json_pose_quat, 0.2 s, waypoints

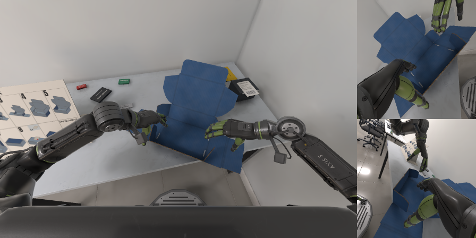R 325 -164 922, 1 32 -95, 34 89 30, 96, tips 15 -12 123, 21 106 124, 4 106 125, -12 106 122, -28 105 102. L 364 94 928, -5 -4 -100, -75 66 1, 96, tips 15 12 123, 21 -104 125, 4 -106 125, -12 -107 121, -28 -103 103. Base. Head 0 55. Camera 93 0 1417, 57 0 -82, 0 -100 0
{"right": {"position": [0.325, -0.164, 0.922], "rotation": [0.025, -0.173, -0.971, -0.161], "gripper": 0.096, "thumb": [0.015, -0.012, 0.123], "index": [0.021, 0.106, 0.124], "middle": [0.004, 0.106, 0.125], "ring": [-0.012, 0.106, 0.122], "little": [-0.028, 0.105, 0.102]}, "left": {"position": [0.364, 0.094, 0.928], "rotation": [0.033, 0.412, -0.910, 0.009], "gripper": 0.096, "thumb": [0.015, 0.012, 0.123], "index": [0.021, -0.104, 0.125], "middle": [0.004, -0.106, 0.125], "ring": [-0.012, -0.107, 0.121], "little": [-0.028, -0.103, 0.103]}, "base": [0.000, 0.000, 0.000], "head": [0.000, 0.961]}

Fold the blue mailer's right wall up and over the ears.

{"right": {"position": [0.305, -0.196, 0.909], "rotation": [0.032, -0.167, -0.960, -0.221], "index": [0.021, 0.106, 0.125]}, "left": {"position": [0.354, 0.070, 0.923], "rotation": [0.048, 0.476, -0.878, -0.029], "thumb": [0.016, 0.012, 0.123], "index": [0.021, -0.106, 0.124], "middle": [0.004, -0.106, 0.126], "little": [-0.028, -0.105, 0.102]}}
